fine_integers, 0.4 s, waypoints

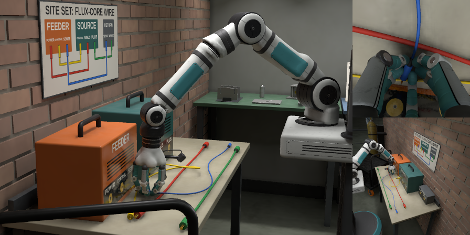R 566 328 816, 6 0 -100, 62 78 4, 18, tips 0 -19 146, 15 -4 146, 9 12 146, -8 15 147, -21 -8 147. Base. Camera 58 1760 1359, 27 -94 -20, -96 -28 1
56618,32766,81555,10126,29154,344,1798,0,-1902,14638,1462,-386,14580,890,1185,14582,-816,1505,14652,-2059,-774,14683,0,0,0

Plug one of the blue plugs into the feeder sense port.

56633,32700,81393,10127,29151,351,0,0,-954,14229,592,-236,14036,344,458,13954,-553,473,14130,-583,-204,13997,-7,-5,1
